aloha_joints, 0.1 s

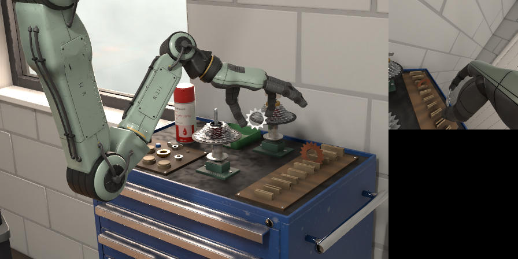R joints -25 5 128 -37 -88 44, 584 101 189, 34 -1 -94, 81 -50 30, 89, tips 18 10 149, 26 76 149, 5 161 140, -20 161 128. Torso joints 820. Base. Camera -190 -1109 656, 42 85 -33, 89 -46 -5
[-0.438, 0.085, 2.226, -0.650, -1.544, 0.774, 0.77, 0.018, 0.010, 0.149, 0.026, 0.076, 0.149, 0.005, 0.161, 0.140, -0.020, 0.161, 0.128, 0.820, 0.000, 0.000, 0.000]

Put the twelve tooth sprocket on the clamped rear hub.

[-0.464, 0.093, 2.237, -0.645, -1.534, 0.662, 0.64, 0.019, 0.017, 0.149, 0.026, 0.068, 0.146, 0.005, 0.160, 0.140, -0.020, 0.160, 0.129, 0.820, 0.000, 0.000, 0.000]
